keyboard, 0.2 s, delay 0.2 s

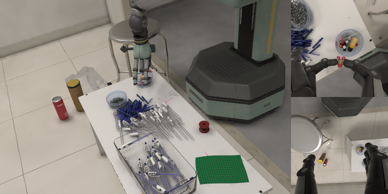R -64 487 1389, 0 100 0, 43 0 -91, 126, tips 0 -75 145, 23 74 147, 0 74 147, -23 74 147. L -96 726 1123, 1 100 0, 27 0 96, 12, tips 0 18 129, 23 -95 135, 0 -12 131, -23 -95 135. Camera 1209, -8 61 79, 99 14 0

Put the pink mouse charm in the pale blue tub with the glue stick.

L> a6 f8 w15 x12
